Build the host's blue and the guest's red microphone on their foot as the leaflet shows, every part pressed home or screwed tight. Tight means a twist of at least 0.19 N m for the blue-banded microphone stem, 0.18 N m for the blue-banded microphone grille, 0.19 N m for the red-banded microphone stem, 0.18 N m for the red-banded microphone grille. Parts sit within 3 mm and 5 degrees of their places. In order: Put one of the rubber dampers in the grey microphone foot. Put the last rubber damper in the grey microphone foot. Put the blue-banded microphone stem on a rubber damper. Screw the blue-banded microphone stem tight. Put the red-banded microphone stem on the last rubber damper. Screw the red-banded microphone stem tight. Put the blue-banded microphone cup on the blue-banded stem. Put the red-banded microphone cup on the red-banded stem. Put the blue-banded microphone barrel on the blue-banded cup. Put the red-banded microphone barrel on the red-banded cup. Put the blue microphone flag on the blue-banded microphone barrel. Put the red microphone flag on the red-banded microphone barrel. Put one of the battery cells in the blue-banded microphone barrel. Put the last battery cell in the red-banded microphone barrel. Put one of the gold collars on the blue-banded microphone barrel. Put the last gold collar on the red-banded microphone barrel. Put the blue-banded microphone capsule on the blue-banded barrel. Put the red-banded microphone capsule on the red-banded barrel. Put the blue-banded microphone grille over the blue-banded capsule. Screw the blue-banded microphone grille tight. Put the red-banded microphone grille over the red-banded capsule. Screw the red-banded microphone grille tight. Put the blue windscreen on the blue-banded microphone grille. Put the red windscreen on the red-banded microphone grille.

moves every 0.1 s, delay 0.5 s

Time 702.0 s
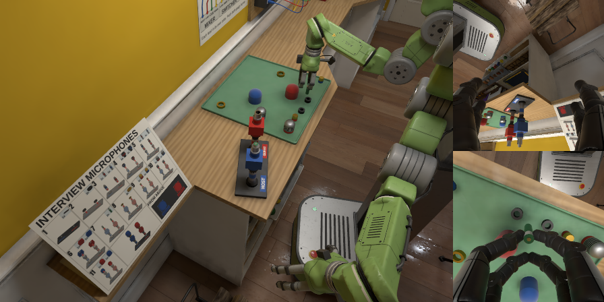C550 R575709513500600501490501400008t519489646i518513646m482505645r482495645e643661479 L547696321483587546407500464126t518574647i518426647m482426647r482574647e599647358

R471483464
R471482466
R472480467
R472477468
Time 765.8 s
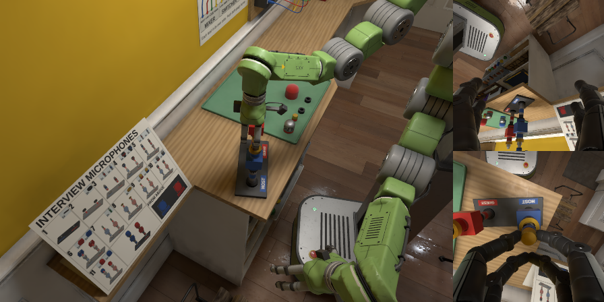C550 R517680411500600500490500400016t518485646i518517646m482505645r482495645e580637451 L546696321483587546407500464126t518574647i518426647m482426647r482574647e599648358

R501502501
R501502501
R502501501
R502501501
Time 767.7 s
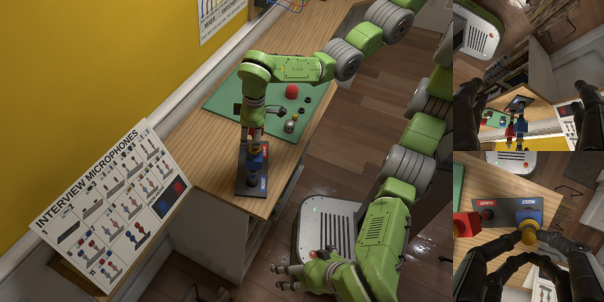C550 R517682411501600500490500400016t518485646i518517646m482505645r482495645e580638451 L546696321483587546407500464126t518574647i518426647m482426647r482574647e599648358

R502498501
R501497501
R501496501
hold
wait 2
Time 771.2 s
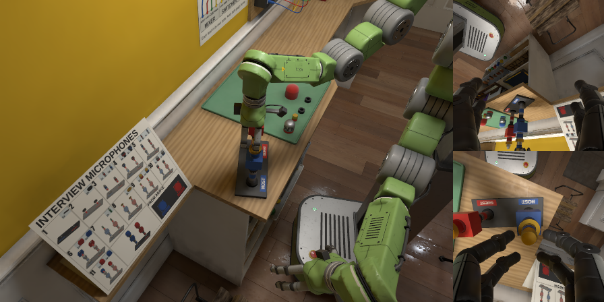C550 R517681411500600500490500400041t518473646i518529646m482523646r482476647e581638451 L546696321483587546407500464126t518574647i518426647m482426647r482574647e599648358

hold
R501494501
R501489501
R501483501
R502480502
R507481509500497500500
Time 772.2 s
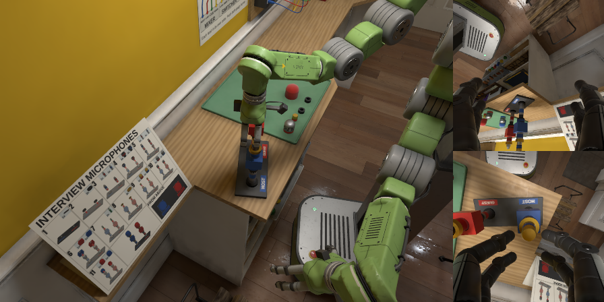C550 R517676411500600500490500400037t518473646i518526646m482526646r482474647e580636451 L546696321483587546407500464126t518574647i518426647m482426647r482574647e599648358

R529504539501483499500
R529504539501483499500
R530506539501483499500
R528510539501483499500
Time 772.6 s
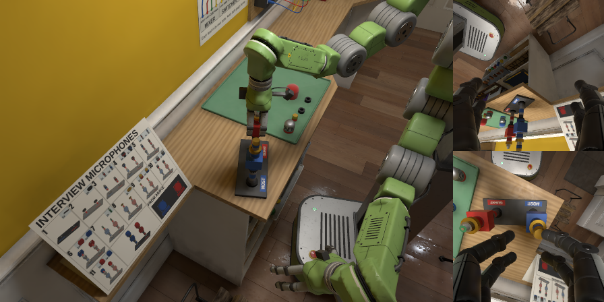C550 R523671420499600499501499400037t518473646i518526646m482526646r482474647e588638458 L546696321483587546407501464126t518574647i518426647m482426647r482574647e599647358

R526514539501482499500
R523520538500482499500
R521525537501483499500
R519529536501483499500
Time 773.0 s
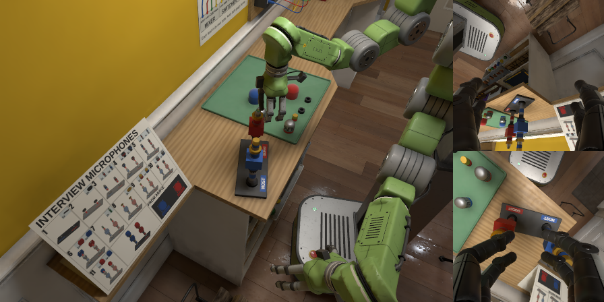C550 R535673436499600500526500403037t518473646i518526646m482526646r482474647e602640469 L547696321483587546407501464126t518574647i518426647m482426647r482574647e599647358

R518530534501483500500
R518532534501483500500
R518532533500483500500
R518532534500483500500
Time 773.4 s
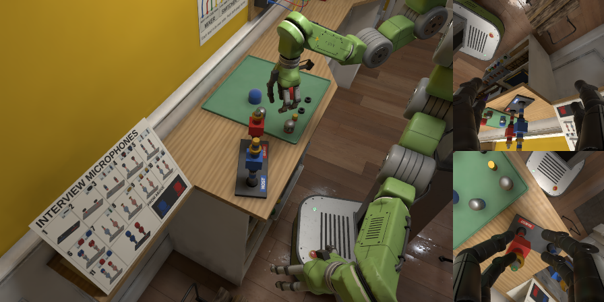C550 R545680453500600499550499413037t518473646i518526646m482526646r482474647e615645477 L547696321483587546407501464126t518574647i518426647m482426647r482574647e599648358

R518532534501483500500
R518532534501485500500
R518532533500487500500
R521533528500491501500
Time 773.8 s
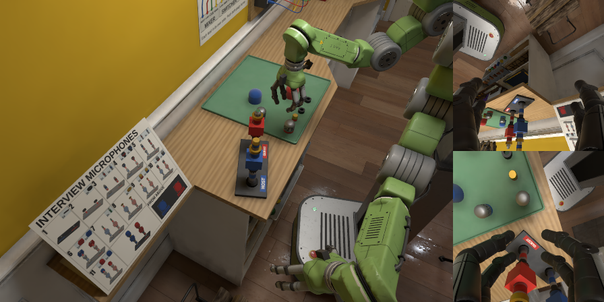C550 R553693467500600500570500429037t518473646i518526646m482526646r482474647e627652482 L546696321483587546407500464126t518574647i518426647m482426647r482574647e599648358

R521534521501495501500
R516534513
R508532506
R503527502
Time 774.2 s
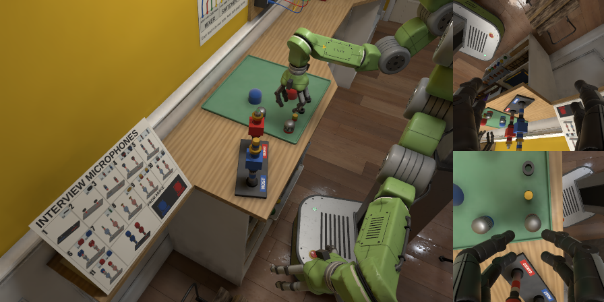C550 R560707482501600500585499447037t518473646i518526646m482526646r482474647e636656483 L546696321483587546407500464126t518574647i518426647m482426647r482574647e599648358

R501521500500500500500
R500514500
R501508500
hold
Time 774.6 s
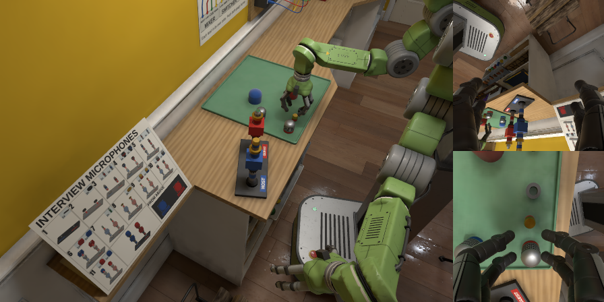C550 R567722490500600500589500453037t518473646i518526646m482526646r482474647e643659483 L547696321483587546407500464126t518574647i518426647m482426647r482574647e599648358

hold
R501500501
hold
R501500501
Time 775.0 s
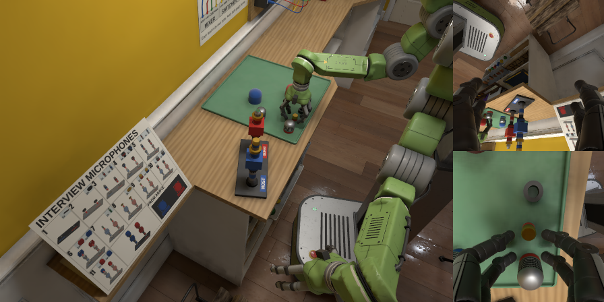C550 R567730490501600500589499454037t518473646i518526646m482526646r482474647e642660483 L546696321483587546407500464126t518574647i518426647m482426647r482574647e599648358

hold
hold
R500500500
hold
hold
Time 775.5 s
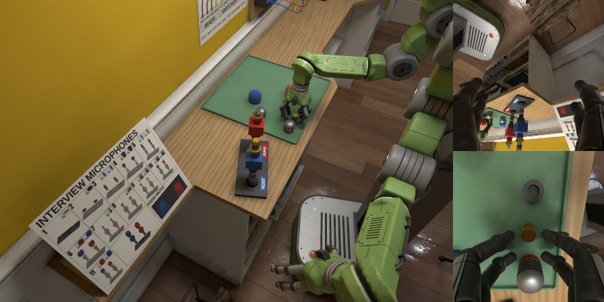C550 R567731490500600500589500454037t518473646i518526646m482526646r482474647e642660483 L546696321483587546407500464126t518574647i518426647m482426647r482574647e599648358

hold
R501501501
R502503501
R502503501
R502503501
hold
R501501501
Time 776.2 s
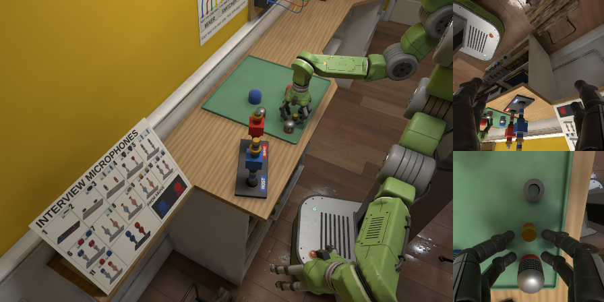C550 R567731490500600500589500454037t518473646i518526646m482526646r482474647e642660483 L546696321483587546407500464126t518574647i518426647m482426647r482574647e599648358

hold
hold
hold
Rt500504500i500496500m500495500r500505500
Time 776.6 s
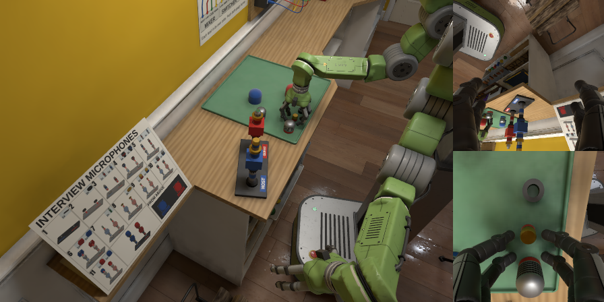C550 R567732490501600500589500453037t518473646i518526646m482526646r482474647e643661483 L546696321483587546407500464126t518574647i518426647m482426647r482574647e599648358

hold
Rt500504500i500495500r500505500
Rt500504500i500496500m500495500r500505500
Rt500504500i500496500m500495500r500505500
Rt500504500i500496500m500495500r500505500
Rt500504500i500496500m500495500r500506500
Rt500504500i500496500m500495500r500505500
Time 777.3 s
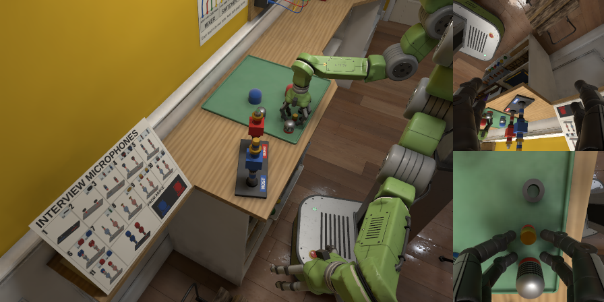C550 R567733490500600500589500454030t518477646i518523646m482523646r482477647e642661483 L546696321483587546407500464126t518574647i518426647m482426647r482574647e599648358

Rt500499500i500501500m500495500r500506500
Rt500499500i500501500m500495500r500506500
Rm500495500r500506500
Rm500495500r500506500
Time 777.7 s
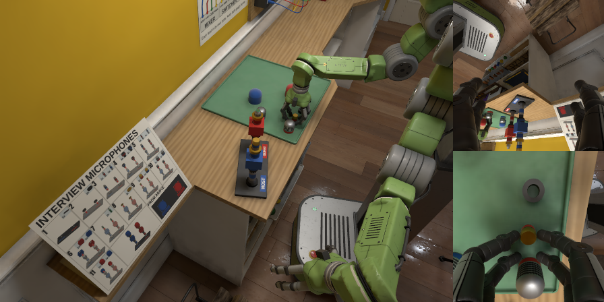C550 R567733490500600500589500454022t518481646i518519646m482517647r482483647e643661483 L546696321483587546407500464126t518574647i518426647m482426647r482574647e599648358

Rm500495500r500506500
Rm500495500
Rt500505499i500493498m500494498r500506497
Rt500513495i500481493m500483491r500517490
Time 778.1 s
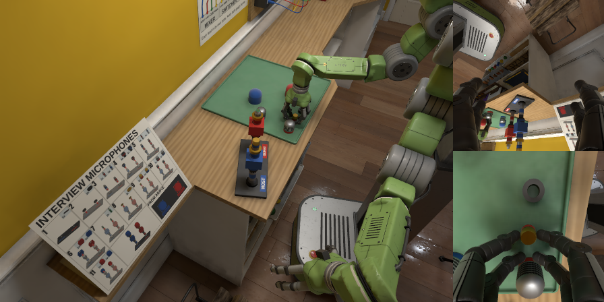C550 R567732490500600500589500454022t518481647i518519647m482512647r482489647e642661483 L546696321483587546407500464126t518574647i518426647m482426647r482574647e599648358

Rt500501500i500499500m500497499r500503499
Rt500508497i500489496m500487494r500513494
Rt500515494i500479491m500477488r500523488
Rt500520491i500471486m500470482r500530481
